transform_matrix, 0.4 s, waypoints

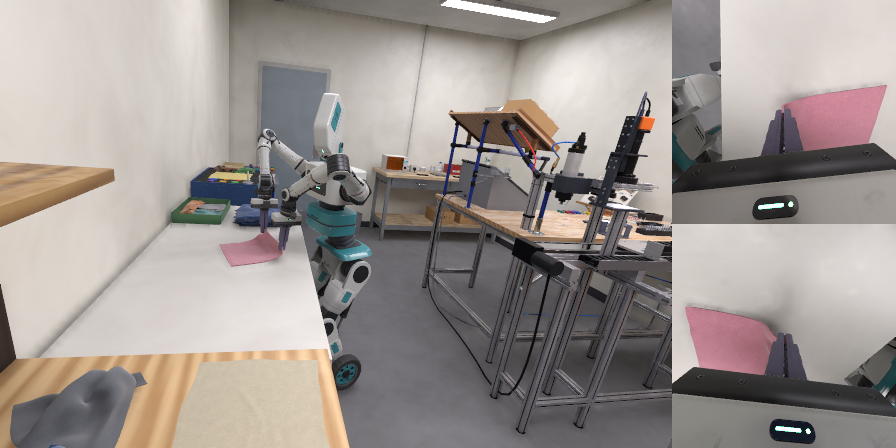R 362 -125 883, 5 14 -99, -100 2 -5, 3. L 362 118 883, 5 -14 -99, 100 0 5, 3. Base. Camera 953 1465 1455, -52 -80 -29, -85 52 9
right matrix: -0.011 -0.999 0.050 0.362 -0.990 0.018 0.141 -0.125 -0.142 -0.048 -0.989 0.883; gripper: 0.003
left matrix: 0.002 0.999 0.045 0.362 0.990 0.004 -0.140 0.118 -0.140 0.045 -0.989 0.883; gripper: 0.003
base: 0.000 0.000 0.000

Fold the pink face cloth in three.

right matrix: -0.009 -1.000 0.001 0.326 -0.990 0.009 0.143 -0.124 -0.143 0.000 -0.990 0.853; gripper: 0.000
left matrix: 0.004 1.000 0.003 0.325 0.990 -0.004 -0.139 0.120 -0.139 0.003 -0.990 0.852; gripper: 0.000
